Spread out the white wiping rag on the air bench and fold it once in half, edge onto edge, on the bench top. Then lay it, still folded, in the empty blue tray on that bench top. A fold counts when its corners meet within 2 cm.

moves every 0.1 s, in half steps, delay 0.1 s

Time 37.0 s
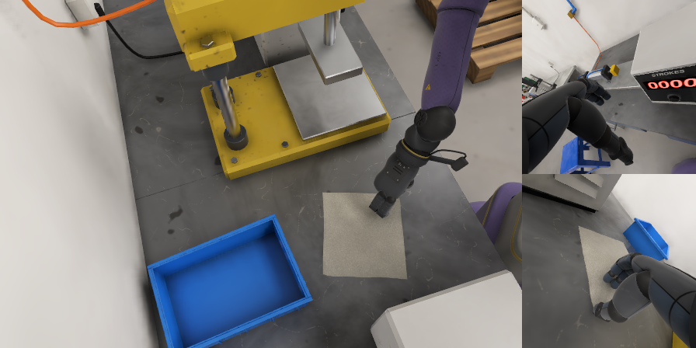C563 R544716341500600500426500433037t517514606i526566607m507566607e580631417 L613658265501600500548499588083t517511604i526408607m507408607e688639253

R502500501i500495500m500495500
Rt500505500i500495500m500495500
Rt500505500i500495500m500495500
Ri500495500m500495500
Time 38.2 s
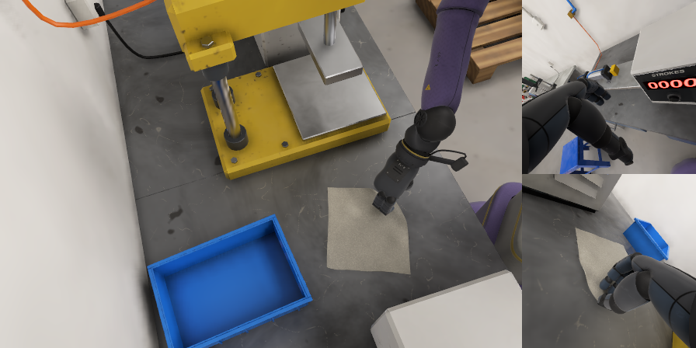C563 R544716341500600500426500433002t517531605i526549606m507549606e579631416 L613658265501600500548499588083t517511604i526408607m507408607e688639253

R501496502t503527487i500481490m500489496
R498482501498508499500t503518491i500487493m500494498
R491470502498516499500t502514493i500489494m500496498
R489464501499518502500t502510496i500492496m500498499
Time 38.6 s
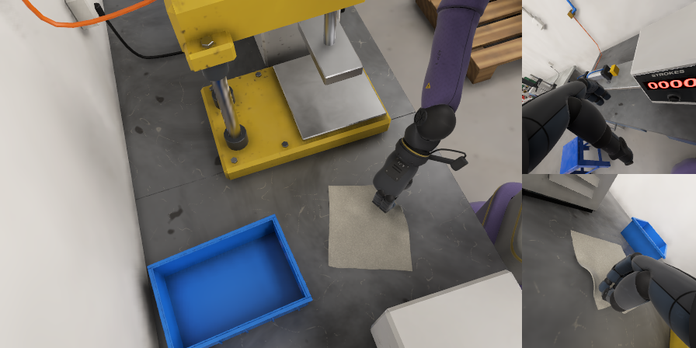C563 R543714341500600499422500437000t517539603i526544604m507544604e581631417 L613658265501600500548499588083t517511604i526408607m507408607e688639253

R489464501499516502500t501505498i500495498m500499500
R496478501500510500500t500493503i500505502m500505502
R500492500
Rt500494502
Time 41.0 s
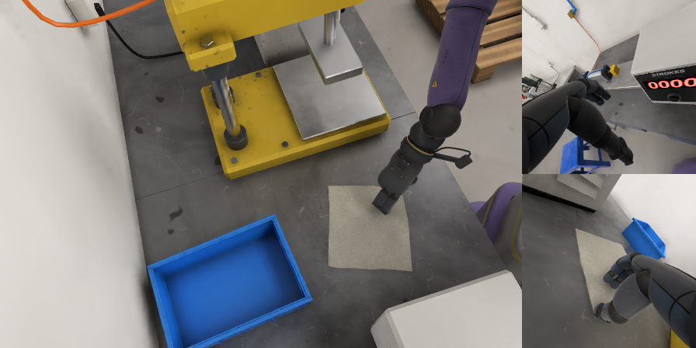C563 R546716342498600499425498434039t516513605i526567606m507567606e584632418 L613658265501600500548499588083t517511604i526408607m507408607e688639253

Rt501510499i500494499m500497500
Rt501503500i500498500m500498500
Rt501515498i500491498m500495499
Rt500502500i500498500m500498500
Rt501510499i500493499m500496500
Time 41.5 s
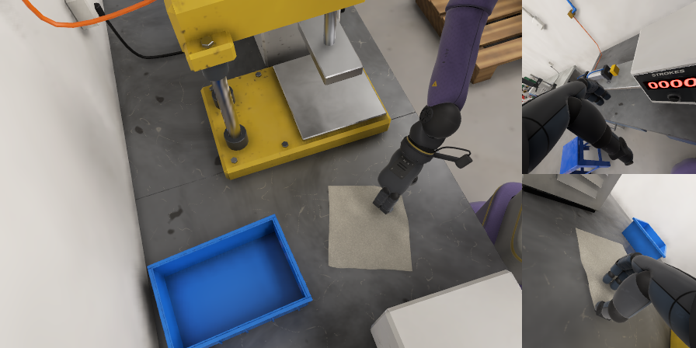C563 R546717342498600499425498434026t516521605i526562606m507562606e584632418 L613658265501600500548499588083t517511604i526408607m507408607e688639253

Rt500499501i500498501m500498501
R501502502498500501500t501510498i500492498m500497499
Rt503523492i500483494m500491498
R501504502499502504500t505534483i500475488m500487495
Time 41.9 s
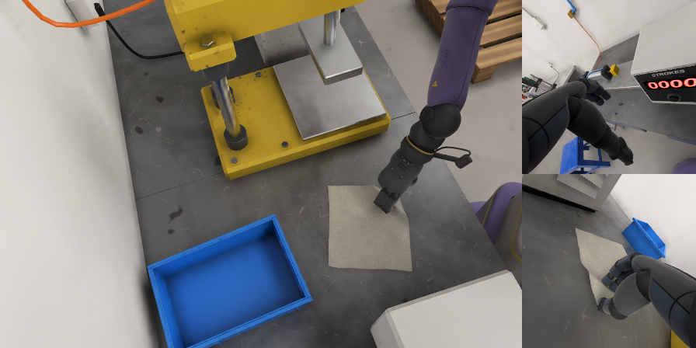C563 R546717342498600498425497434014t517527604i526557605m507557605e585632418 L613658265501600500548499588083t517511604i526408607m507408607e688639253

Rt504527486m500489496
R503498503498500501500i500481490
Rt503522489i500481491m500492498
Rt502519491i500482492
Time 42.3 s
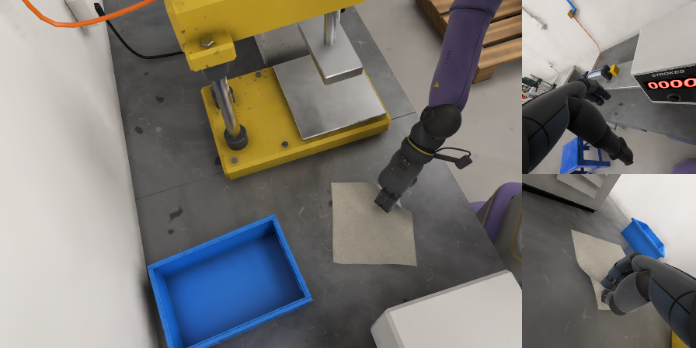C563 R546717342497600497425495434000t518537601i526552604m507552604e587633418 L613658265501600500548499588083t517511604i526408607m507408607e688639253

Rt502515493i500485493m500493498
Rt501510497i500488496m500494499
Rt501511496i500488495
hold
Rt502521489i500481490m500490496
Rt504527484i500477487m500487495
Rt504528483i500477486m500487494
Ri500477486
Rt504529483i500476486m500487494
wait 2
Rt504527484i500477486
Rt503526486i500478488m500487495
R495488503502508499500t503524488i500479489m500488495e489494501
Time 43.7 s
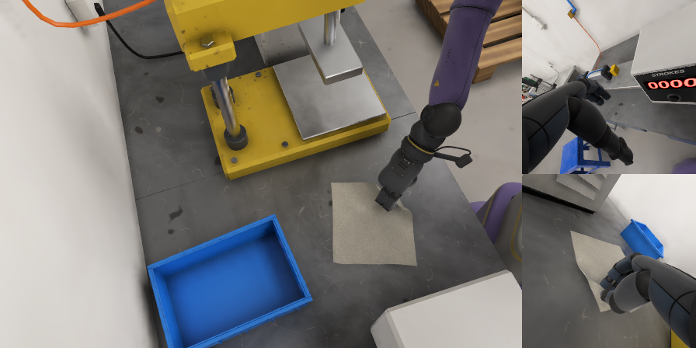C563 R546717342496600496425495434000t518536603i526551606m507551606e587633418 L613658265501600500548499588083t517511604i526408607m507408607e688639253

R487464503505520495500t503523488i500480489
R479450501504528493500t502522489i500480489m500489495
R479454501503530495500t502520490i500482490
R477462502502532499500t502518492i500483492m500490496
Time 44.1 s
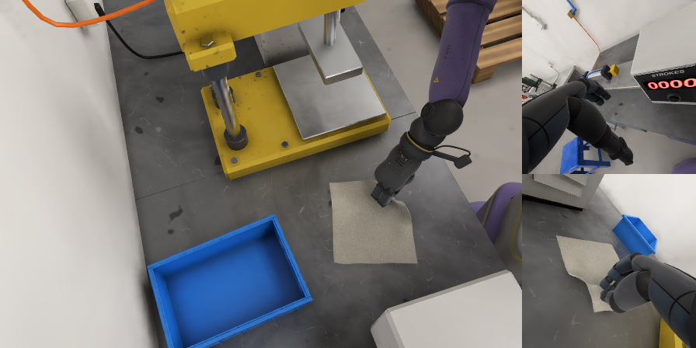C563 R542710343500600500415500447000t518536603i526551606m507551606e584631419 L613658265501600500548499588083t517511604i526408607m507408607e688639253

R475466502500534500500t502517492i500484492m500491496
R475472502500532500500t502517493
R473476501500532500500t501516494i500485493
R473480501499534502500t501515494i500486493m500492497
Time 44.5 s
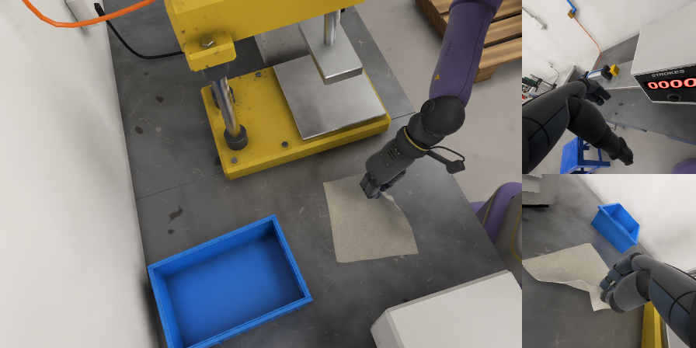C563 R536704343501600500405501469000t518535604i526550607m507551607e587635416 L613658265501600500548499588083t517511604i526408607m507408607e688639253

R474486504499534502500t501514494i500487494
R476490504500534500500t501513495i500488495m500493498e503526472
R476494504500532500500t501511496i500490496m500494498
R474496504501532502500t500510496i500492496m500495498
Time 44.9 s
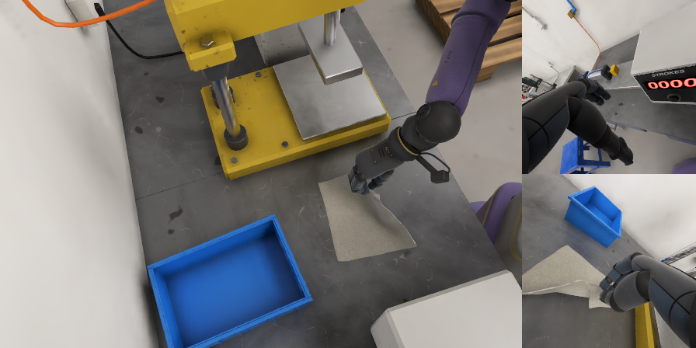C563 R530701344500600500400500494000t518534605i526549606m507549606e589641410 L613658265501600500548499588083t517511604i526408607m507408607e688639253

R477498502502532501500t500508498i500494498m500497499
R477498502500532500500t500506498i500496498m500498499
R476498504499534502500t500503499i500498499
R481498503499526502500t500502499
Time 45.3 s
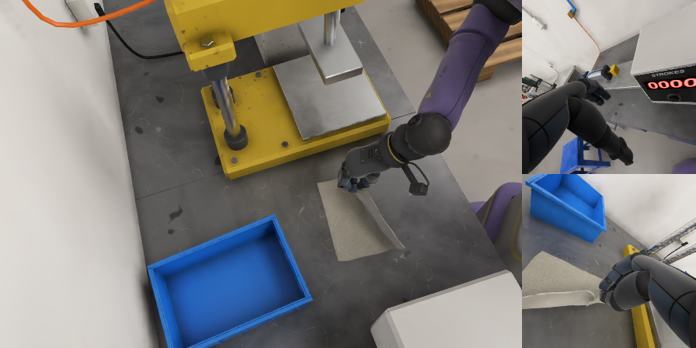C563 R524702344500600500402500519000t517534605i526547606m507547606e590648401 L613658265501600500548499588083t517511604i526408607m507408607e688639253

R494498500500512500500t500501500i500499500m500500501
hold
Rt501500500
hold
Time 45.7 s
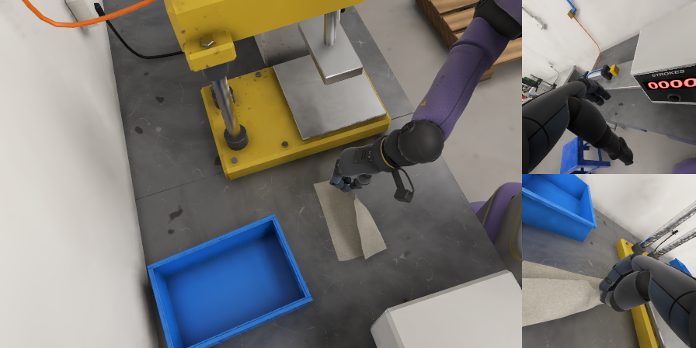C563 R522702345500600500404500528000t517534605i526547606m507547606e590649399 L613658265501600500548499588083t517511604i526408607m507408607e688639253

hold
hold
hold
hold
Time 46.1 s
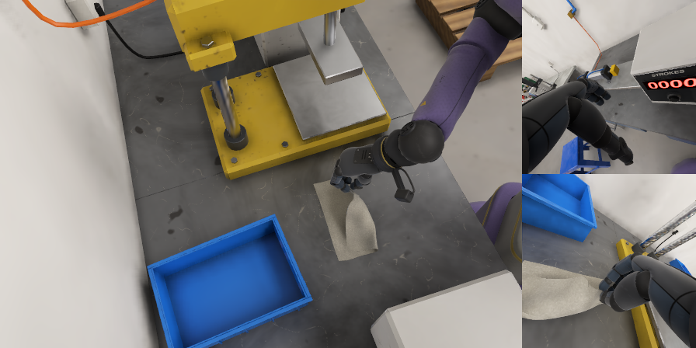C563 R522702344500600500404500527000t517533605i526547606m507547606e590649399 L613658265501600500548499588083t517511604i526408607m507408607e688639253

hold
Ri500501500
hold
R497498503500504500500
R483506510500516500500
R471514515499530502500e489514470
R466516518499536502500
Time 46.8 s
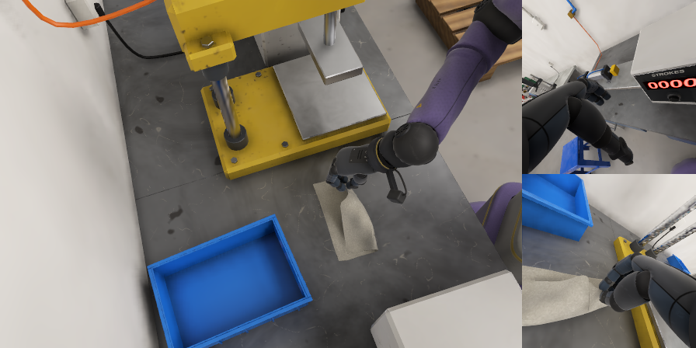C563 R518704346500600500408500539000t517533605i526548606m507548606e588650396 L613658265501600500548499588083t517511604i526408607m507408607e688639253

R471514517498532499500
R485508510498518499500
hold
hold
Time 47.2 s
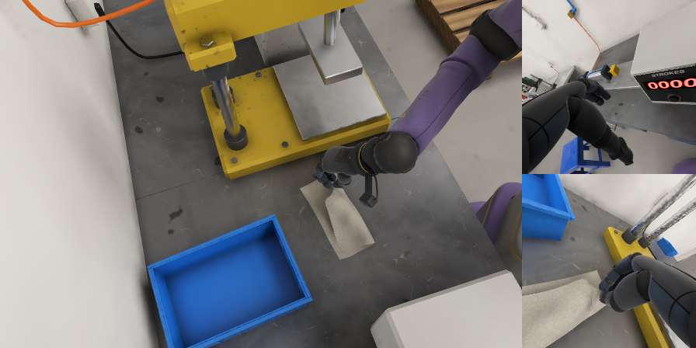C563 R514706349500600499415500552000t517534605i526548606m507548606e587652391 L613658265501600500548499588083t517511604i526408607m507408607e688639253

R502496501502500501500
hold
hold
R489504503
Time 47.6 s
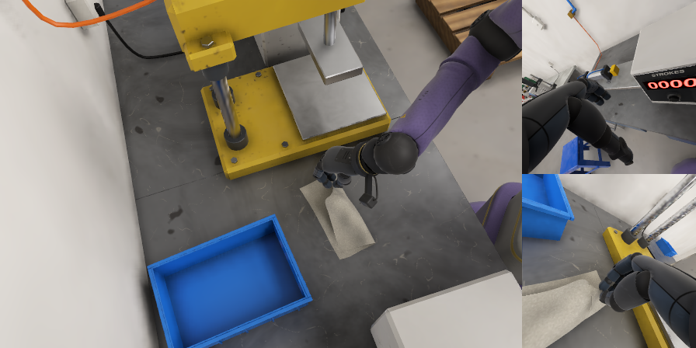C563 R514706349500600500415500552000t517534605i526548606m507548606e587652391 L613658265501600500548499588083t517511604i526408607m507408607e688639253

R475510508
R468512510
R471510509
R484504504
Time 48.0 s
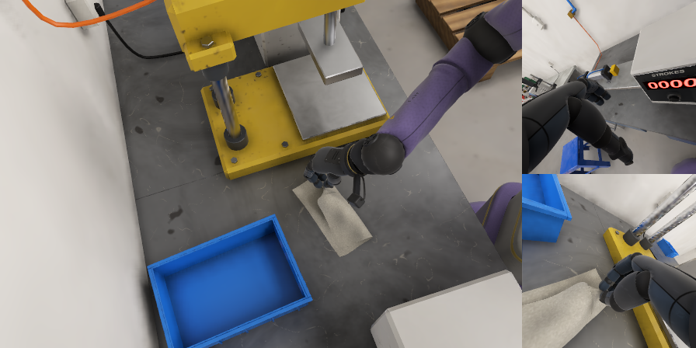C563 R507709350500600500415500552000t517534605i526548606m507548606e583652389 L613658265501600500548499588083t517511604i526408607m507408607e688639253

R498498501
hold
hold
R498504501
R493512502498496499500
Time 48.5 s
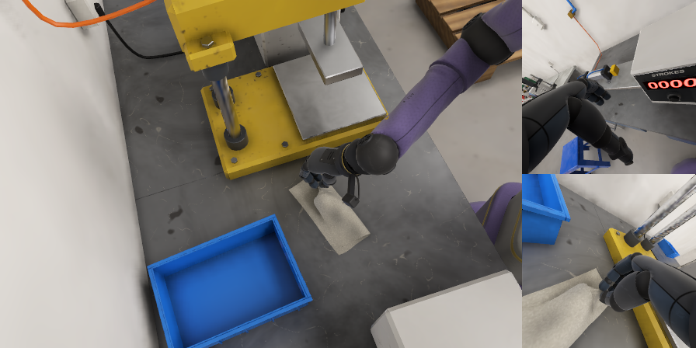C563 R506710351500600500415500552000t517534605i526548606m507548606e582652389 L613658265501600500548499588083t517511604i526408607m507408607e688639253

R492514500498494501500
R493514502499494502500
R496506501
hold
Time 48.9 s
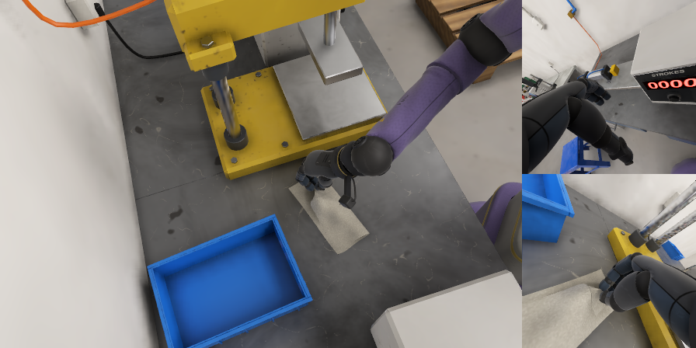C563 R504713351500600500413500549000t517533605i526548606m507548606e581652389 L613658265501600500548499588083t517511604i526408607m507408607e688639253

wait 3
Rt500498500i500501500m500502500
Rt500491501i500508501m500508501
Rt500484501i500515500m500515500
Rt500484501i500515500m500515500
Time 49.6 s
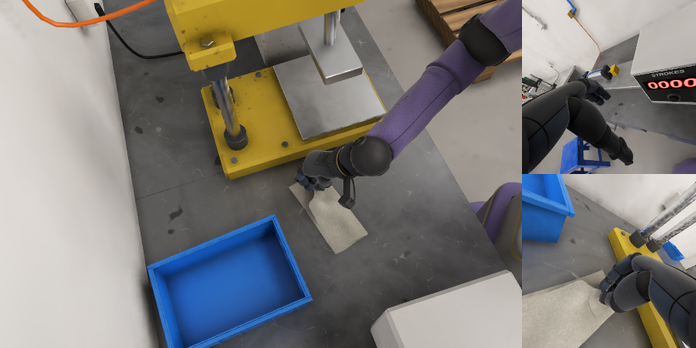C563 R504713351499600499413500549008t517529606i526553607m507553607e581652389 L613658265501600500548499588083t517511604i526408607m507408607e688639253

Rt500489500
hold
hold
hold
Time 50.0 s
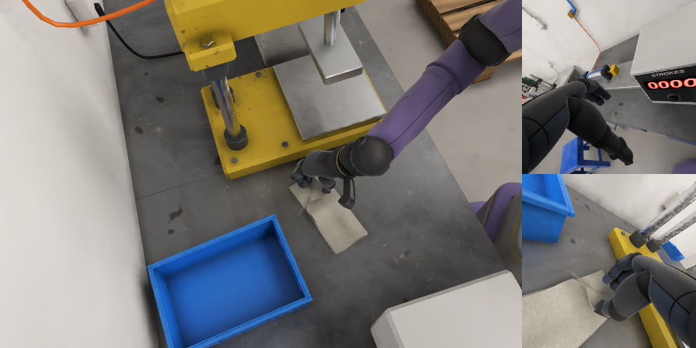C563 R504713351500600499413500549034t517515606i526565607m507565607e581652389 L613658265501600500548499588083t517511604i526408607m507408607e688639253

hold
hold
R502484501
R502462501
R503448503500496500500e492488521
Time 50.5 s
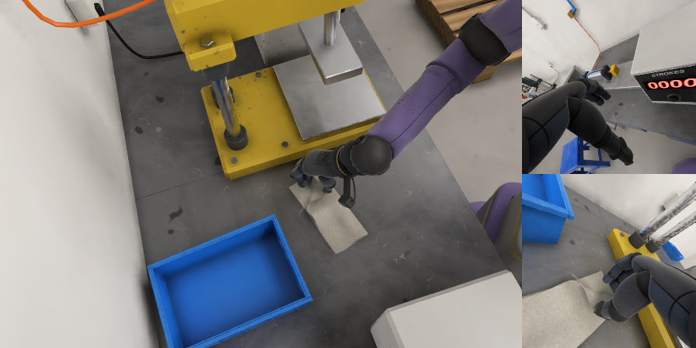C563 R504710350499600499413500549035t517515606i526565607m507565607e581652390 L613658265501600500548499588083t517511604i526408607m507408607e688639253

R507446506500492500500e492484529
R508450510500484500500
R510458515500474500500
R509470515500476500500
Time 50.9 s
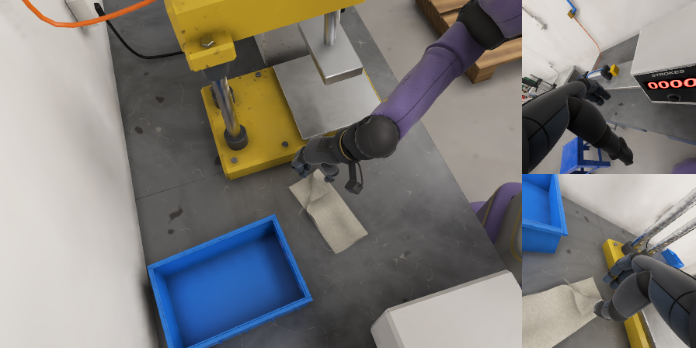C563 R506700353500600500407500537035t517515606i526565607m507565607e581647398 L613658265501600500548499588083t517511604i526408607m507408607e688639253

R506484508
hold
R502498501500500500500
hold
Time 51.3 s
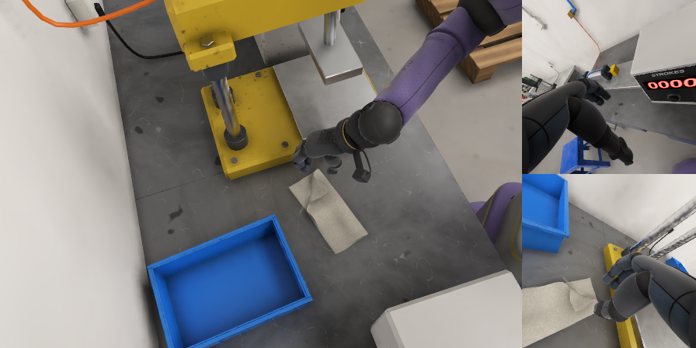C563 R506698353500600499406500533035t517515606i526565607m507565607e581646401 L613659265501600500548499588083t517511604i526408607m507408607e688639253

R508504494501508502500t500507500i500489500m500489500
R519514482503520505500
R527522470505530505500t500507500i500494500m500494500
R528522466505532505500t500505500i500497500m500497500
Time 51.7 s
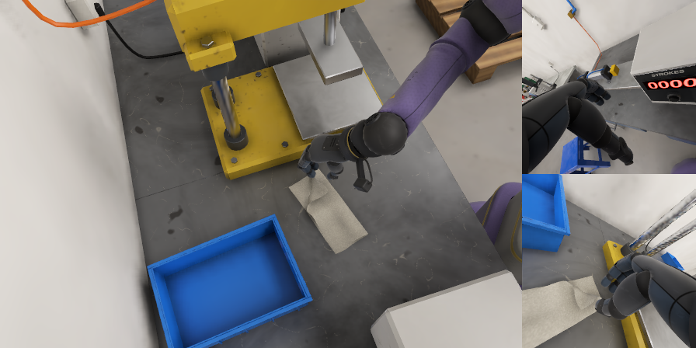C563 R509701350497600502411497545019t517521606i526556607m507556607e584650394 L613658265501600500548499588083t517511604i526408607m507408607e688639253

R529522468504532507500t500504500
R529524468504534507500t500500499i500498499
R523518475503526505500t500507498i500494498m500496499
R512506487t500502500i500499500m500499500
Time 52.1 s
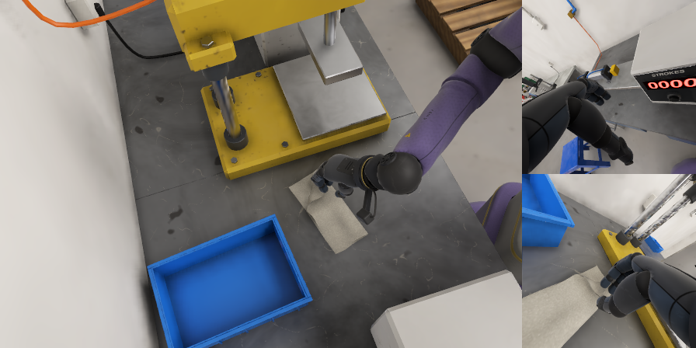C563 R514706343494600506424492564013t517525605i526553606m507553606e587656381 L613658265501600500548499588083t517511604i526408607m507408607e688639253

hold
hold
Ri500501500m500501500
R501508502
